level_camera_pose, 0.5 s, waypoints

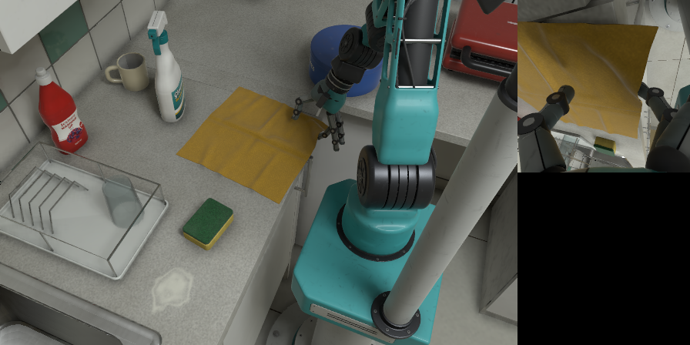R 123 804 786, -41 91 -9, 77 29 -57, 59, tips 0 -38 122, 19 86 109, 0 36 123, -19 86 108. Camera 833, 0 78 62, 100 0 0
R531701447459591491577529443059t500500500i500500500m500500500r500500500

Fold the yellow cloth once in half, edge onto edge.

R531701446461592490578527444050t500505500m500495500
